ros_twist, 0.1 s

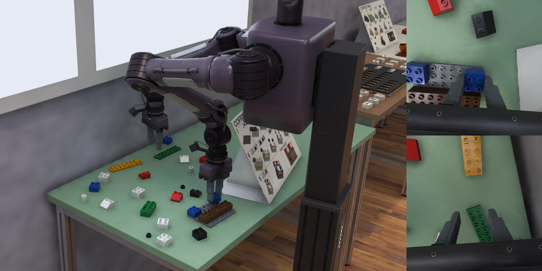R 575 -178 62, 0 0 -100, 89 -45 0, 45. L 239 17 37, 0 0 -100, -26 -97 0, 31. Base. Camera -377 1435 917, 39 -83 -40, -90 -44 4

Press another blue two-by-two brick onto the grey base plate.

right_twist: {linear: {x: 0.000, y: 0.000, z: 0.000}, angular: {x: 0.00, y: 0.00, z: 0.00}}
right_gripper: {position: 0.045}
left_twist: {linear: {x: 0.000, y: 0.000, z: 0.000}, angular: {x: 0.00, y: 0.00, z: -0.03}}
left_gripper: {position: 0.001}
cmd_vel: {linear: {x: 0.000, y: 0.000}, angular: {z: 0.00}}
